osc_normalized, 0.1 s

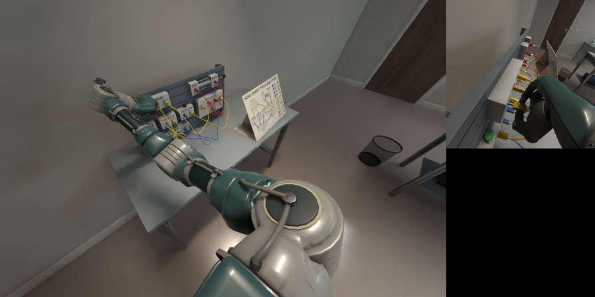R 742 -312 1042, 34 -24 -91, -22 -96 17, 3, tips 17 33 107, 19 57 108, 6 45 62, -10 43 56, -22 42 51. Base. Head -51 48. Camera 104 -64 1451, 42 -52 -74, -78 -63 0

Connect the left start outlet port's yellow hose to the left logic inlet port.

[0.004, 0.001, 0.000, 0.000, 0.000, 0.000, 1.00, 0.000, 0.000, 0.000, 0.000, 0.000, 0.000, 0.000, 0.000, 0.000, 0.000, 0.000, 0.000, 0.000, 0.000, 0.000, 0.000, 0.000, 0.000, 0.000, 0.000]
